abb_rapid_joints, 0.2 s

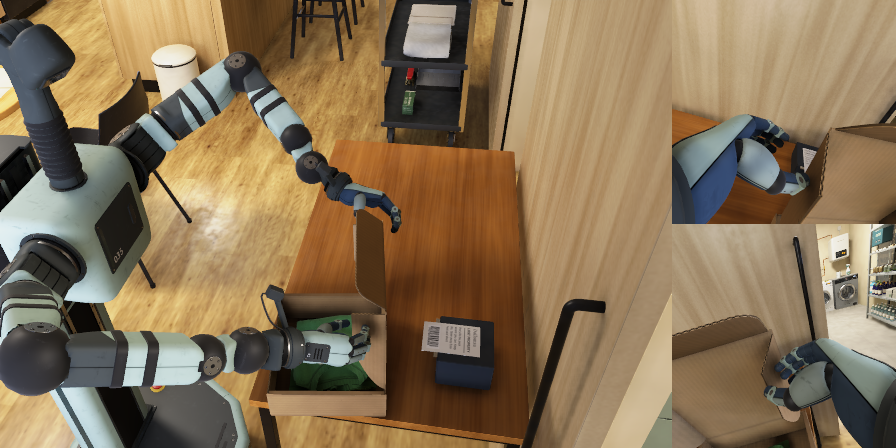R joints 129 46 34 105 -6 12 9, 620 -141 1045, 30 85 -42, 94 -33 0, 21, tips 12 23 104, 18 57 106, 4 56 105, -11 56 102. L joints 123 46 46 108 7 24 14, 630 128 1042, 42 -80 -43, -88 -48 1, 49, tips 11 -9 104, 17 -70 105, 4 -71 105, -11 -71 102. Torso joints 692. Base. Camera 753 -818 1869, -17 74 -65, 98 19 -4
T_ROB_R: MoveAbsJ [128.9,46.2,33.7,105.3,-5.9,12.0,8.8], vmax, fine, tool0;
T_ROB_R: g_MoveTo 21.2;
T_ROB_R: Set_thumb [12.4,22.5,104.3];
T_ROB_R: Set_index [17.6,57.0,105.6];
T_ROB_R: Set_middle [3.5,55.7,104.9];
T_ROB_R: Set_ring [-10.5,56.1,102.1];
T_ROB_L: MoveAbsJ [123.3,45.8,45.7,107.6,7.1,24.4,13.9], vmax, fine, tool0;
T_ROB_L: g_MoveTo 49.2;
T_ROB_L: Set_thumb [11.5,-8.7,104.1];
T_ROB_L: Set_index [17.5,-70.4,105.1];
T_ROB_L: Set_middle [3.6,-70.6,105.0];
T_ROB_L: Set_ring [-10.5,-70.7,101.9];
Set_torso [691.7];
Set_base [0.0,0.0,0.0];

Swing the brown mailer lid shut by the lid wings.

T_ROB_R: MoveAbsJ [127.9,46.8,33.4,102.2,-8.6,5.2,6.3], vmax, fine, tool0;
T_ROB_R: g_MoveTo 19.9;
T_ROB_R: Set_thumb [12.2,23.0,104.1];
T_ROB_R: Set_index [17.6,54.2,105.5];
T_ROB_R: Set_middle [3.5,55.4,104.5];
T_ROB_R: Set_ring [-10.5,55.4,102.1];
T_ROB_L: MoveAbsJ [123.3,45.3,45.9,107.8,7.4,25.1,14.5], vmax, fine, tool0;
T_ROB_L: g_MoveTo 51.2;
T_ROB_L: Set_thumb [13.2,-7.0,103.9];
T_ROB_L: Set_index [17.4,-70.4,104.7];
T_ROB_L: Set_middle [3.6,-70.7,104.9];
T_ROB_L: Set_ring [-10.6,-70.8,101.9];
Set_base [-0.1,0.1,0.0];
